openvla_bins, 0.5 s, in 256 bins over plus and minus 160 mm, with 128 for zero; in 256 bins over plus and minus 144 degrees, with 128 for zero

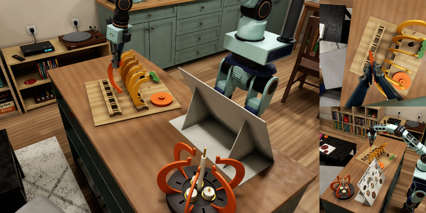R -198 -195 1136, -20 76 62, 55 -44 71, 5. Base. Camera 716, 0 -82 -58

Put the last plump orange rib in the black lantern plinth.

165 158 86 128 144 140 0 128 128 128
